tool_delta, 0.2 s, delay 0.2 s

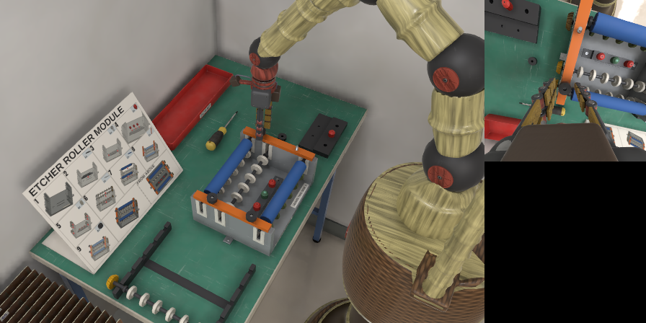R 62 1091 1056, 0 100 0, -22 0 -97, 42. Base. Camera 1232, 0 76 65, 100 0 0

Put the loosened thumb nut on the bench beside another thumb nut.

R499501500501500530500 B500500500
